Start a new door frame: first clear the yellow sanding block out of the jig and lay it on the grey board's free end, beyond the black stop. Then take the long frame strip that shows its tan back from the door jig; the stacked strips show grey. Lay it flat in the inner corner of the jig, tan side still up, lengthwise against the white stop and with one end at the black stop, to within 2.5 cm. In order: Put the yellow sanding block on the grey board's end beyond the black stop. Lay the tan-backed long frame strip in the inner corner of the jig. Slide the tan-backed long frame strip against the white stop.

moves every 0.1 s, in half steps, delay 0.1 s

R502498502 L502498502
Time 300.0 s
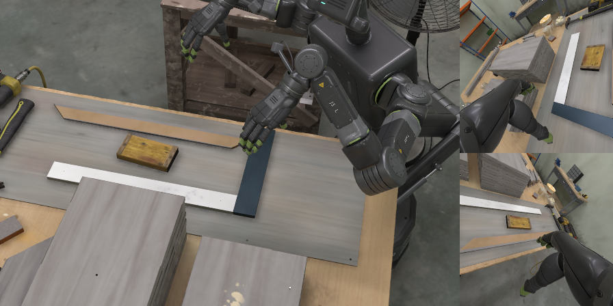C548 R489816628500600500416500446096t515488623i521606624m504606625r487607622l472604602e485813701 L524809544500600500585500553096t515512623i521394624m504394625r487393622l472396602e591810518

R500498498
R497498493500498500500e501496504
R489500484500494500500e503492506
R481500477500490500500e503488507
R473504466500486500500e505486505
R465508458500484500500e502488500
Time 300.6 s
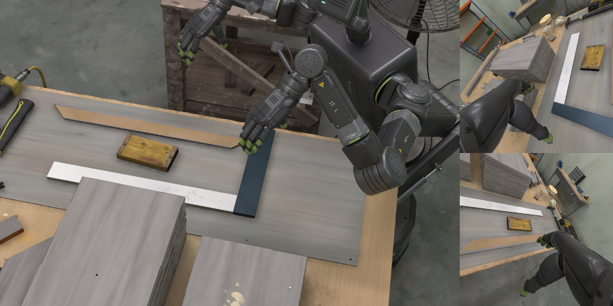C548 R487816626500600501418500443096t515488623i521606624m504606625r487607622l472604602e486812701 L524808544500600500585500553096t515512623i521394624m504394625r487393622l472396602e591810518

R460506449498480502500
R455516446498478500500
R449514438498476500500m500499500r500499500
R447518437498474500500
R446522433498472502500t500501500i500499500l500499500
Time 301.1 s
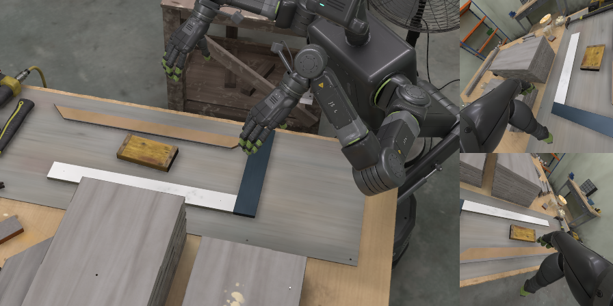C548 R477819613500600501428501430096t515488623i521606624m504606625r487606622l472604602e485812697 L524809544500600500585500553096t515512623i521394624m504394625r487393622l472396602e590811518

R444528429498472502500t500501500e493518452
R444534429500472502500t500504501i500498501m500499500
R446538431500472500500t500499500i500501500l500499501
R449544434498472500500t500499500
R449550438498472500500t500501500i500498500m500498500r500498500l501497502 L500498500
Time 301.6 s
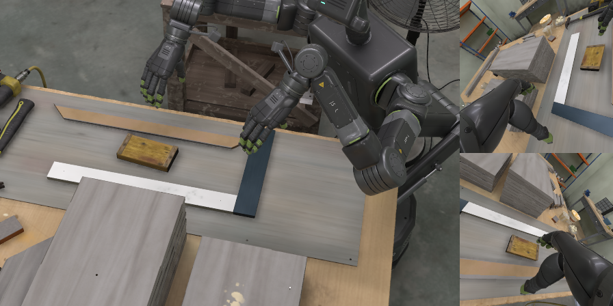C548 R463827596500600501447501415096t515490624i521604625m504605625r487606622l472603602e483816685 L524809544500600500585500553096t515512623i521394624m504394625r487393622l472396602e591810518

R457552445498474502500t500501500i500499500m501500500r500499500l500501500
R464554452498476502500m500501500
R472556461498482502500t500499500m500501500r500501500
R477556468498490500500t500502501i500499501m500498500r500498500l500499500
R486550478500496500500t500500501i500500501m500499500r500501500l500501499
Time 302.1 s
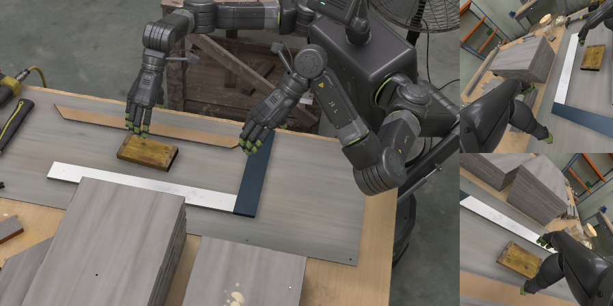C548 R452841582500600500466500406096t515489623i521604624m504605625r488605622l472602604e483825672 L524809544500600500585500553096t515512623i521394624m504394625r487393622l472396602e590810518

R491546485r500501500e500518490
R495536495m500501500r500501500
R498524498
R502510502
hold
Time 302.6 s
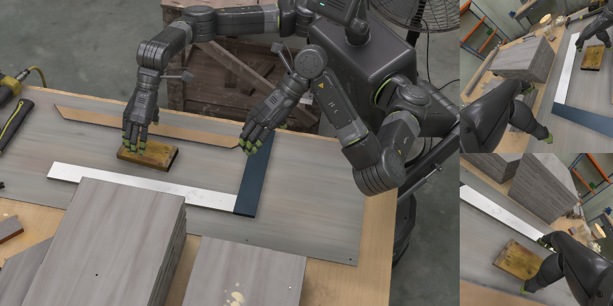C548 R449851579500600501467500405096t515490624i521602625m504604625r488605622l473599605e483828671 L524809544500600500585500553096t515512623i521394624m504394625r487393622l472396602e590811518

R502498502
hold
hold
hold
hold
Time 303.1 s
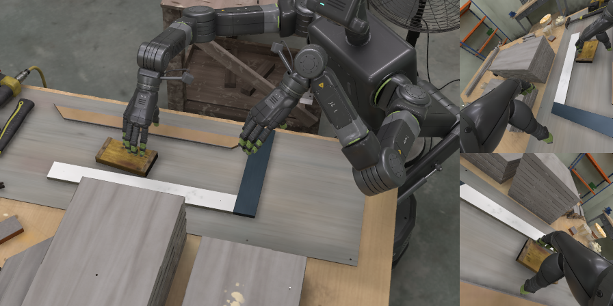C548 R450851579500600500467500405096t515490624i521602625m504604625r488605622l473599605e483828671 L524809544500600500585500553096t515512623i521394624m504394625r487393622l472396602e590811518

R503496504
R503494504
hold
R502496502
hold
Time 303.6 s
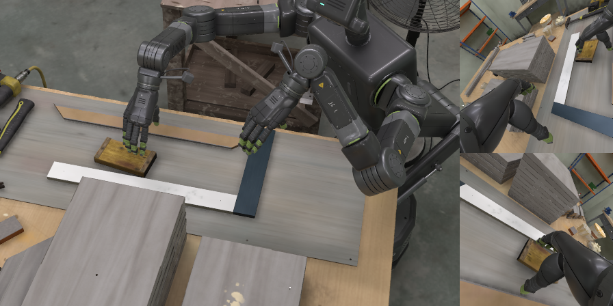C548 R450851579500600500467500405096t515490624i521602625m504604625r488605622l473599605e483828671 L524809544500600500585500553096t515512623i521394624m504394625r487393622l472396602e590811518

hold
R494498499
R485498497t500501500i500501500m500499500r500499500l499503499
R472500493500502500500
R460502491t500501500i500499500m500498500r500498500l499501499
R451504487498504500500i500499500
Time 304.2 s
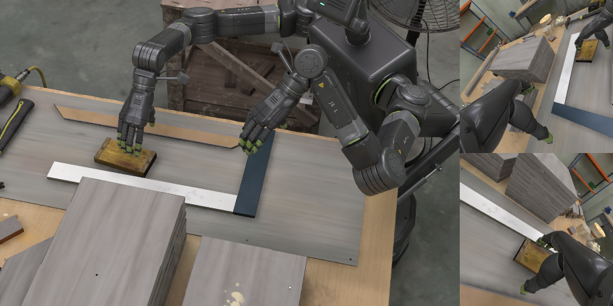C548 R445851578500600501467501406096t515491624i521602625m504603625r488604622l472602604e484827668 L524809544500600500585500553096t515512623i521394624m504394625r487393622l472396602e590811518

R449508487t500501501i500499500m500498500r500498500l500499500
R453514487500504502500l501498501
R459518489i500499500
R472518491t500501500
R483514497l500499501
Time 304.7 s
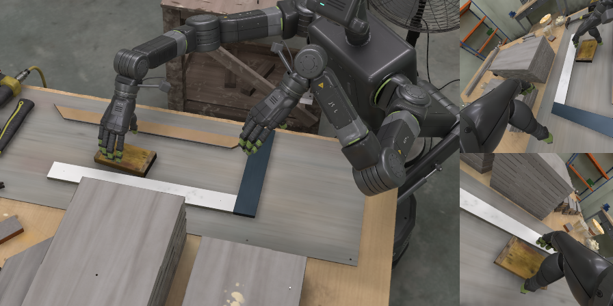C548 R434855575500600501465500406094t515492624i521601625m504601625r488602622l473599605e486826659 L524809544500600500585500553096t515512623i521394624m504394625r487393622l472396602e590811518

R494506499
Rl500501500
R502498502
hold
Rl499501499
hold
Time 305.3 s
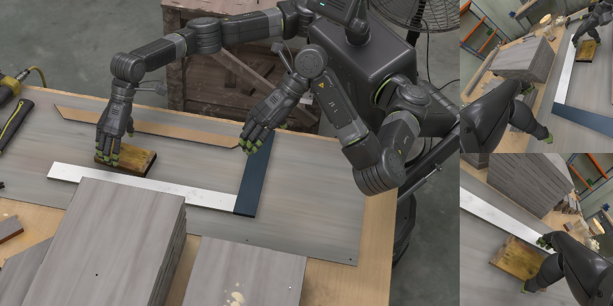C548 R432856574499600500465500407093t515493624i521600625m504601625r488602622l473599605e487826656 L524809544500600500585500553096t515512623i521394624m504394625r487393622l472396602e590811518

Rm500499500r500499500
R503500504
R503502504t500502500r500499500l500503499
R503506504t500501500i500499500m500499500r500499500
R502508502t500502500i500498500m500498500r500498500l500501499
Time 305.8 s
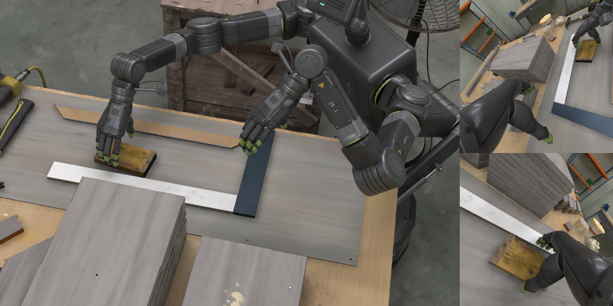C548 R432857574499600500464500407091t515494624i521600625m504601625r488601622l472599605e487827656 L524809544500600500585500553096t515512623i521394624m504394625r487393622l472396602e590811518

R502510502
R504510501
R505510503t500501500i500499500m500499500r500499500l500498501
R505510503
R503510504
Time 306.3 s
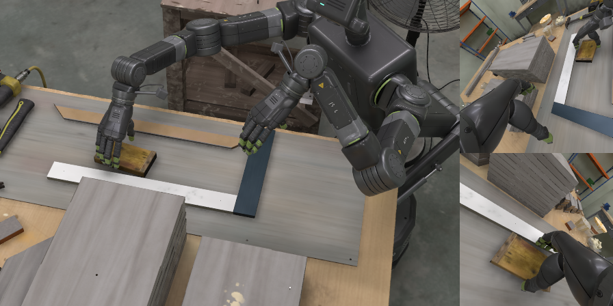C548 R433860575499600500464500407087t515496624i521598625m504598625r488599622l473598605e486828657 L524809544500600500585500553096t515512623i521394624m504394625r487393622l472396602e590811518

R502512502
R502512502
R502510502
R502506502
hold
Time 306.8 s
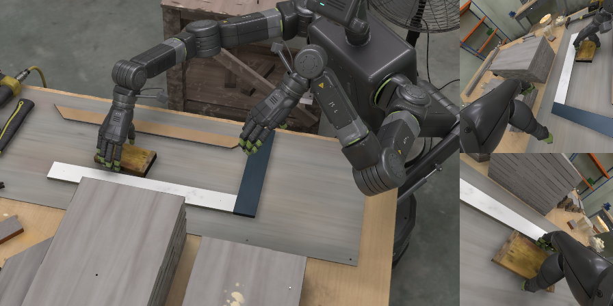C548 R433863574499600500464500407086t515496624i521597625m504598625r488599622l473597606e486831658 L524809544500600500585500553096t515512623i521394624m504394625r487393622l472396602e590811518

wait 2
Rt500505500i500496500m500495500r500495500l500494503
Rt500506500i500495500
Rt500505500i500495500m500495500r500495500
Rt500501500i500495500m500495500r500495500
Ri500501500m500495500r500495500
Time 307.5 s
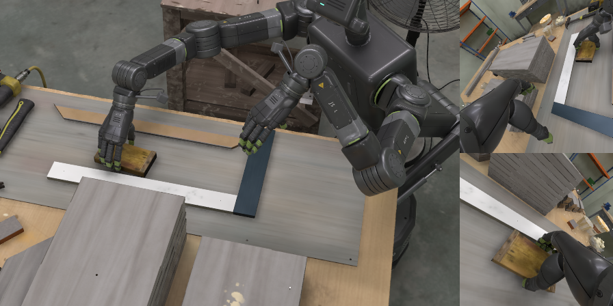C548 R433863574499600500464500407077t516500624i521592625m504593625r488593621l473591609e486831658 L524809544500600500585500553096t515512623i521394624m504394625r487393622l472396602e590811518

Rt500511501i500496501m500499500l500499500
R503498504t500524500i500490501m500497500r500498500
Rt501534498i500485500m500494500r500497500
Ri500485500m500493500
Ri500484500m500492500r500495500
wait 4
R502496502
R502490502
R504482501
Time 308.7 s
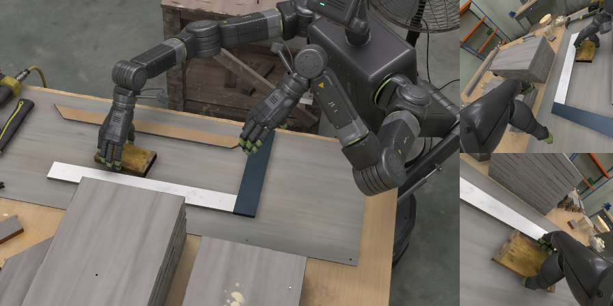C548 R433863575499600501465500406074t516502625i521592626m504592625r488592621l473590609e486831658 L524809544500600500585500553096t515512623i521394624m504394625r487393622l472396602e590811518

R509472502
R521464504
R531462504e495486517
R544468504
R553474502
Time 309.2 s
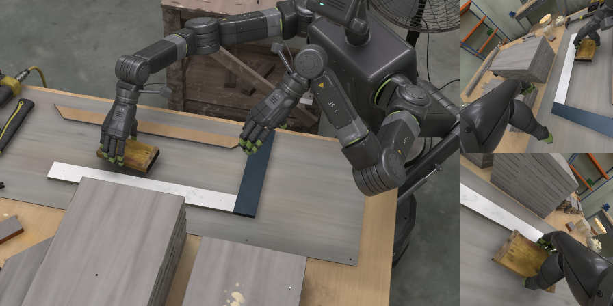C548 R436858575499600500464500407074t516503625i521592626m504592625r488592621l473590609e485829660 L524809544500600500585500553096t515512623i521394624m504394625r487393622l472396602e590811518

R565482502
R573486500500498498500
R579490499500496498500t499531497m500492499
R583492498500496500500
R589494495500496500500e499502516
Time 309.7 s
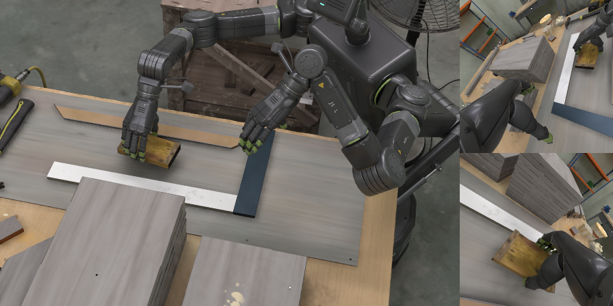C548 R451854575499600500465500406074t516503625i521592626m504592625r487592621l473590609e483829668 L524809544500600500585500553096t515512623i521394624m504394625r487393622l472396602e590811518

R593494494500496500500
R597494494500496498500
R599498493500496498500
R600498491500496498500
R602496491500494500500e501494485
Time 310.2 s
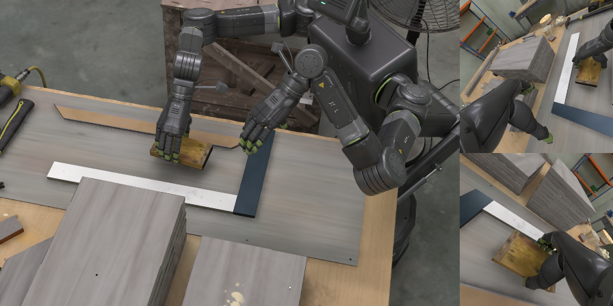C548 R476854573499600500469499405074t515503625i521592626m504592625r487592621l473590609e483830671 L524809544500600500585500553096t515512623i521394624m504394625r487393622l472396602e591810518

R604496490
R606496490500496500500t500529498i499484500
R608496487500496500500
R606496488502494500500
R603494486
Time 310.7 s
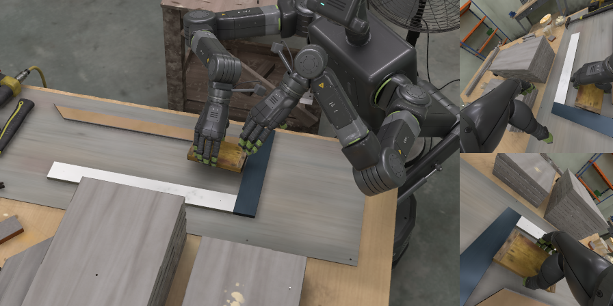C548 R499854570499600500472499404074t515503625i520592626m504592625r487592621l473590609e484829666 L524809544500600500585500553096t515512623i521394624m504394625r487393622l472396602e590810518

R603496486500496498500t500530497r501495501
R601496485500496498500e519488450
R599496483500494498500
R597494483500494500500
R595496484
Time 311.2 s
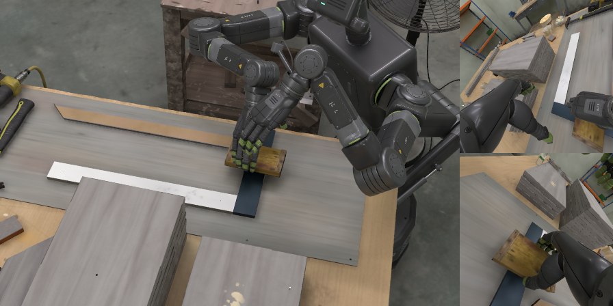C548 R523853566500600500475500403074t515503625i520592626m504592625r488592622l473590609e488826654 L524809544500600500585500553096t515512623i521394624m504394625r487393622l472396602e590810518

R586494483500498500500t499529498r501496500
R582494484t499528498i500485500
R577494485t499527498m501493500
R572496484r500496500e533484451
R566502483e531472459
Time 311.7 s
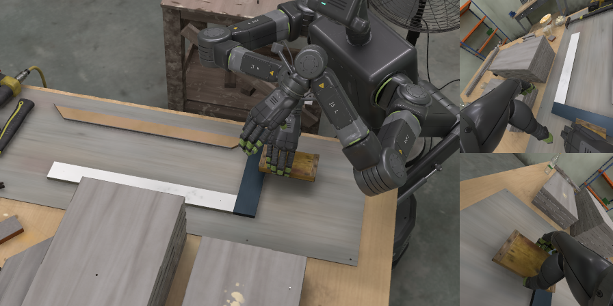C548 R545853561500600500477500403074t515503625i521592626m504592625r488592622l473590609e496824640 L524809544500600500585500553096t515512623i521394624m504394625r487393622l472396602e590810518

R558508485t500527498e528464468
R542520488e523466481
R527530493e515474491
R512532498e506484499
R506530501e500492500
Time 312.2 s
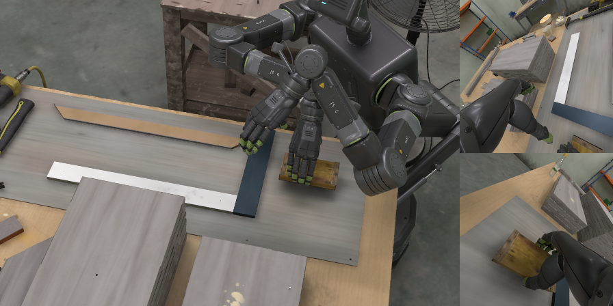C548 R557858557499600500477500403074t515503624i521592626m505593625r488593622l473590609e502816633 L524808544500600500585500553096t515512623i521394624m504394625r487393622l472396602e591810518

R500518502e498490502
R500510502
Rt501527498e500490502
hold
hold
